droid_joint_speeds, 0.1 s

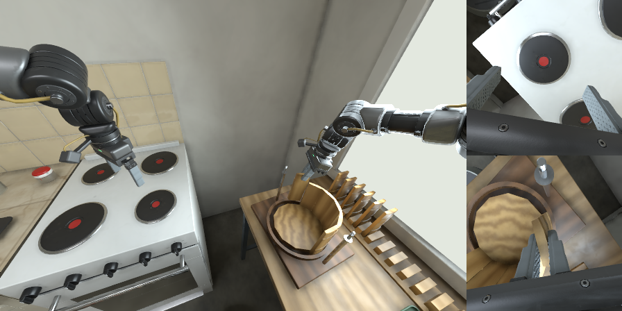R joints 110 29 -124 82 -55 29 -121, 613 -242 218, 1 26 -97, 100 -4 0, 12. L joints 142 46 -133 119 -73 28 129, 443 362 342, 0 0 -100, 41 91 0, 110. Torso joints 754. Base. Camera 136 7 683, 78 7 -62, 9 -100 0

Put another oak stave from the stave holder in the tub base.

[-0.02, 0.02, -0.01, 0.01, 0.02, -0.02, -0.01, 1.00, 0.01, 0.00, 0.01, 0.02, 0.00, 0.00, 0.02, 0.00, 0.000, 0.000, 0.000, 0.00]
